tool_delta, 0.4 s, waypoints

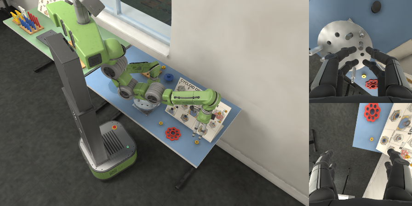R 310 1117 733, 0 100 0, 43 0 90, 126, tips 18 -74 147, 18 74 147, -18 74 147, -18 -74 147. L 38 1330 1175, 0 100 0, 99 0 17, 21, tips 19 19 146, 18 -17 147, -18 -12 146, -18 13 146. Base. Camera 1462, 3 78 63, 100 -4 0

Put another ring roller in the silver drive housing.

R500500500 L559513464500500507503t500500501i500497499m500493500r500506501 B500500500
